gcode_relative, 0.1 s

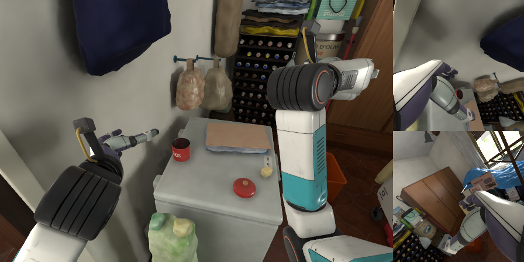R 377 -510 525, 74 -65 -19, -65 -76 7, 93, tips 15 -10 122, 21 103 119, 4 105 123, -13 105 119, -28 101 98. L 494 -62 397, 57 -80 -16, -73 -59 34, 93, tips 15 10 122, 21 -103 119, 4 -105 123, -13 -106 119, -28 -101 98. Camera 108 -37 667, 73 -34 -59, -43 -90 0

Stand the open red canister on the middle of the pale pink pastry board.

T1 G91 G1 X0.3 Y-0.1 Z-0.5
T2 G91 G1 X0.3 Y-0.2 Z-0.4
